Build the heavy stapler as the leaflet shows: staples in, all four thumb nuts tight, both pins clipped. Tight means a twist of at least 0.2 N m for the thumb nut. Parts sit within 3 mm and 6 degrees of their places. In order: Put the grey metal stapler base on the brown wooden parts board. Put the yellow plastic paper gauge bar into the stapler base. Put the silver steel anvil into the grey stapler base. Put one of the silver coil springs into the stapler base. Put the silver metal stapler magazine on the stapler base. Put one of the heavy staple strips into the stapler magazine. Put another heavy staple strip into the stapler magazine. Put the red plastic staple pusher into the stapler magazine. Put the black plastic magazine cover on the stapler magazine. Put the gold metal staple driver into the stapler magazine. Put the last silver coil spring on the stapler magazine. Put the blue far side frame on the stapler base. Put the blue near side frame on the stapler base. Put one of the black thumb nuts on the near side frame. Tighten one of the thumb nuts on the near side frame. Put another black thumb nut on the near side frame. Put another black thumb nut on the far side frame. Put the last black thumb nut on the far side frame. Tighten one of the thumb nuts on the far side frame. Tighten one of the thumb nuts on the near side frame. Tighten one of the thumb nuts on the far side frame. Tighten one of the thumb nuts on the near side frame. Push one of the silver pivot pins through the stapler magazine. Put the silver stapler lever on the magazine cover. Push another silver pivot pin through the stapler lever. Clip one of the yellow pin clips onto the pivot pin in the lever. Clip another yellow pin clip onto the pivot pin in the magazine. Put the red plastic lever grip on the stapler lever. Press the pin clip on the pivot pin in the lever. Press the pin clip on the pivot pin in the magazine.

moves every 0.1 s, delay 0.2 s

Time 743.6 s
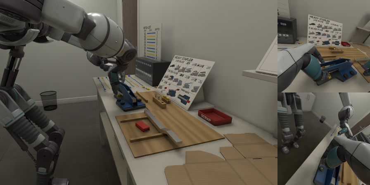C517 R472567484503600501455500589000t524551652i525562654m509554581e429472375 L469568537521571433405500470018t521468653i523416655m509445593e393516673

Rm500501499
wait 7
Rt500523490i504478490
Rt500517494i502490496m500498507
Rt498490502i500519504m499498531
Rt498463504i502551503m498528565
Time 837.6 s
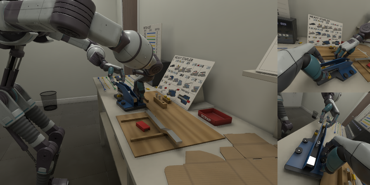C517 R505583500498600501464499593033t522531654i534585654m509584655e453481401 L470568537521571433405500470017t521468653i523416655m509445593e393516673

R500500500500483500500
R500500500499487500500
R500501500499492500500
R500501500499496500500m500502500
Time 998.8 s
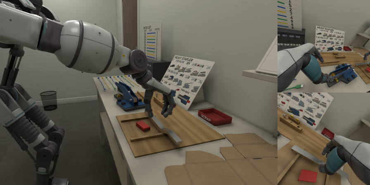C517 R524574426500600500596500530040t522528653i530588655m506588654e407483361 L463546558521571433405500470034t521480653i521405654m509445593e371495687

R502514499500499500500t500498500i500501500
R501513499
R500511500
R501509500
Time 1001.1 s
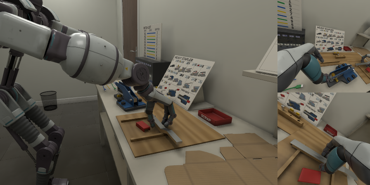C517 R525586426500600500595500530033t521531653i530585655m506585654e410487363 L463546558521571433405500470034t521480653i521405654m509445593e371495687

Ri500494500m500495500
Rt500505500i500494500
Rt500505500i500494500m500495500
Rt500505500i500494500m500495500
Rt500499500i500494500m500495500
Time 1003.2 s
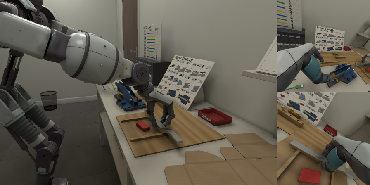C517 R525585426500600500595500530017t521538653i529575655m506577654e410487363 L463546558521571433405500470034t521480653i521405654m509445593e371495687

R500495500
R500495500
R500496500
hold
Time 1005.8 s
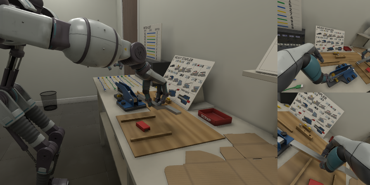C517 R521568444501600499589500546017t521538653i529575655m506577654e410485363 L463546558521571433405500470034t521480653i521405654m509445593e371496687

R487495524
R487496524
R487497523
R487498523
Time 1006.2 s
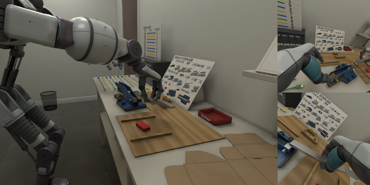C517 R516566453501600499589500546017t521538653i529575655m506577654e412484364 L463546558521571433405500470034t521480653i521405654m509445593e371496687

R487498522
R490498517
R494498511
R498498504
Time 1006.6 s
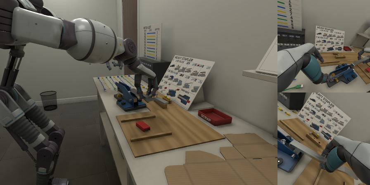C517 R511566462500600499589500546017t521538653i529575655m506577654e414485365 L463546558521571433405500470034t521480653i521405654m509445593e371496687

hold
hold
hold
hold
hold
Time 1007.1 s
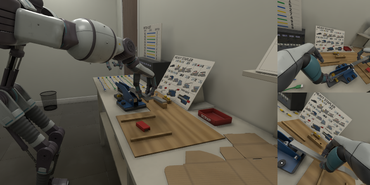C517 R510565464500600499589500546017t521538653i529575655m506577654e415486366 L463546558521571433405500470034t521480653i521405654m509445593e371496687

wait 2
R499499501
R499500502
R498500503
R497500504e502497501
R497500505499500499500
R496500506
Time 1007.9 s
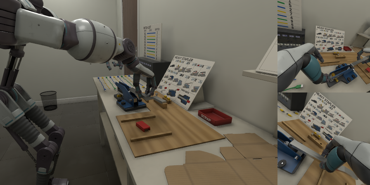C517 R510566465500600499589500546017t521538653i529575655m506577654e415486366 L463546558521571433405500470034t521480653i521405654m509445593e371496687

R495500507
R495499508t504526491m500492497
R495499510
R494499510
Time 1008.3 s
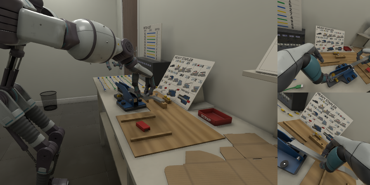C517 R508566467501600498589500546017t521538653i529575655m506577654e416485366 L463546558521571433405500470034t521480653i521405654m509445593e371496687

R494499510
R495499510
R494500511
R494499511
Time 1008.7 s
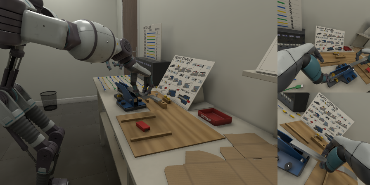C517 R506566471501600498589500546017t521538653i529575655m506576654e418486367 L463546558521571433405500470034t521480653i521405654m509445593e371496687

R493499513
R492499515
R491500517
R491499517e509500506
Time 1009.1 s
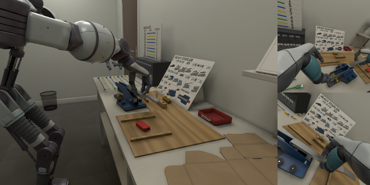C517 R504566475501600498589500546017t521538653i529575655m506577654e420487369 L463546558521571433405500470034t521480653i521405654m509445593e372496687

R491499516
R491499515
R491499515
R491499516499500500500
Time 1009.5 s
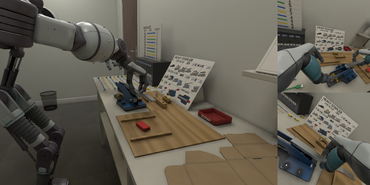C517 R501566482501600498589500546017t521538653i529575655m506576654e423488371 L463547558521571433405500470034t521480653i521405654m509445593e372496687

R491499516
R491499516
R491499515
R491499514e509500507
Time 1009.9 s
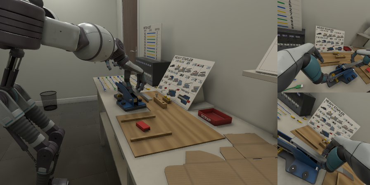C517 R497566489501600498589500546017t521538653i529575655m506576654e426489374 L463546558521571433405500470034t521480653i521405654m509445593e371496687

R494499511
R496500507
R498500504
R499500501
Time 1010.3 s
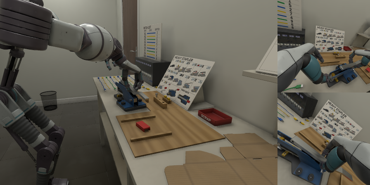C517 R494565494501600498589500546017t522538653i529575655m506576654e430490376 L463547558521571433405500470034t521480653i521405654m509445593e372496687

hold
hold
hold
hold
hold
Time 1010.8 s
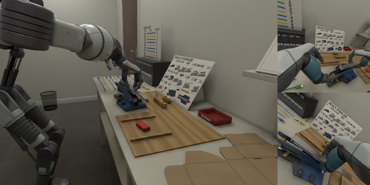C517 R493565495501600498589500546017t522538653i529575655m506576654e430490377 L463546558521571433405500470034t521480653i521405654m509445593e371496687

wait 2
R500500500499499499500
hold
R499499500
R499499499499499500500
R499499499
R499499499500498500500
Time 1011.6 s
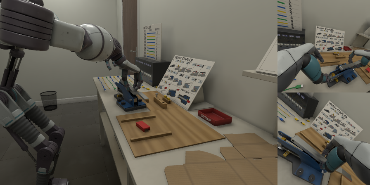C517 R493565495502600497588500547017t522538653i529575655m506576654e430490377 L463546558521571433405500470034t521480653i521405654m509445593e371496687

hold
R500499500
hold
hold
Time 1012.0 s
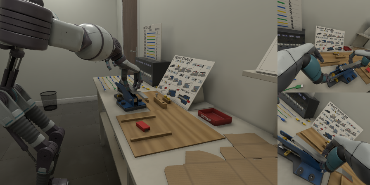C517 R493565494502600498587500549017t522538653i529576655m506576654e429490376 L463546558521571433405500470034t521480653i521405654m509445593e372496687

hold
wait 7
R500499500500500499500
R500499500500500498500
R499499500500500498500
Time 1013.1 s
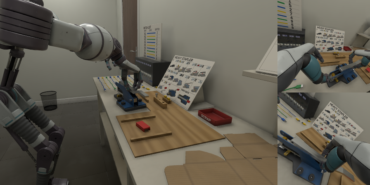C517 R493565495502600497587500549017t522538653i529576655m506576654e430490376 L463546558521571433405500470034t521480653i521405654m509445593e371496687

R499499500500500498500
R499499500500500498500
hold
R499499500500500498500t502526491
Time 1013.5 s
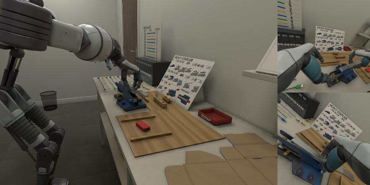C517 R493565495504600497587498549017t522538653i529576655m506576654e429490376 L463546558521571433405500470034t521480653i521405654m509445593e371496687

R499499500499500498500
hold
R500499501499500499500
R500500501498500499500
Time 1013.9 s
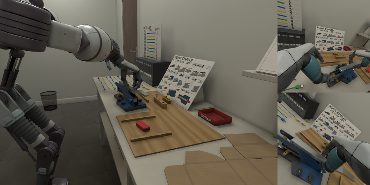C517 R493565494507600497587496549017t522538653i529576655m506576654e429490375 L463546558521571433405500470034t521480653i521405654m509445593e372496687

R499500501498500499500
R499499500498500499500
R499499500
R499499500498500499500
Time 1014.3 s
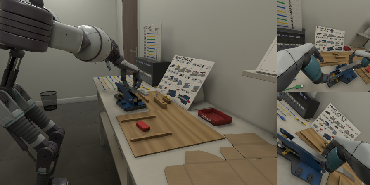C517 R493565495508600495587496549017t522538653i529576655m506576654e430491376 L463546558521571433405500470034t521480653i521405654m509445593e371496687

hold
R500499501498500499500
R500500501498500499500
R500499501498500499500
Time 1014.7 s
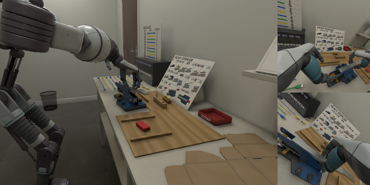C517 R493565495509599492587496549017t522538653i529576655m506576654e430491377 L463546558521571433405500470034t521480653i521405654m509445593e372496687

hold
R500499501499500499500
hold
hold
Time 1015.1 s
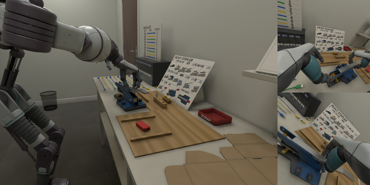C517 R493565495510599490587496549017t522538653i529576655m506576654e431491378 L463546558521571433405500470034t521480653i521405654m509445593e372496687

hold
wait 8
R499499501
R498498503
R497498505499500500500t501526491
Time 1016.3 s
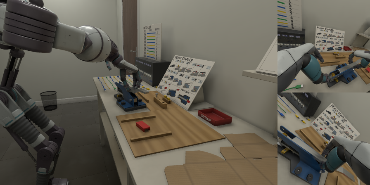C517 R493565495511599489587496549017t522538653i529576655m506576654e432491378 L463546558521571433405500470034t521480653i521405654m509445593e372496687

R497498505
R496499506
R496499505499500499500e504498504
R496498505
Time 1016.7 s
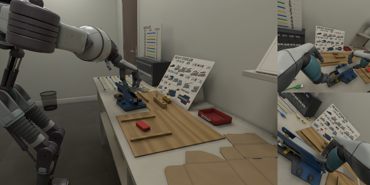C517 R492565497511599489587496549017t521538653i529576655m506576654e433492379 L463546558521571433405500470034t521480653i521405654m509445593e371496687

R497496505
R497498506
R497497506
R497498506499500499500
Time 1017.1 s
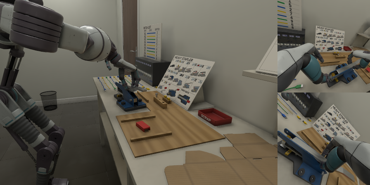C517 R491565499512599488587496549017t521538653i529576655m506576654e434491381 L463547558521571433405500470034t521480653i521405654m509445593e371496687

R497498505
R497498506499500499500
R497497506499500500500
R496498506498500500500
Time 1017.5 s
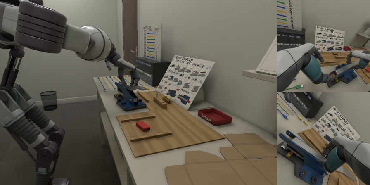C517 R490564501513598487587495549017t521538653i529576655m506576654e436492382 L463546558521571433405500470034t521480653i521405654m509445593e371496687

R497498505
R497499505499500499500
R498498503
R498498502
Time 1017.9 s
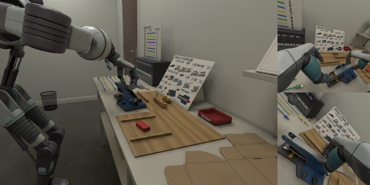C517 R489564503513598485587496549017t521538653i529576655m506576654e438492385 L463546558521571433405500470034t521480653i521405654m509445593e371496687

R500498501
R500499501
hold
hold
hold
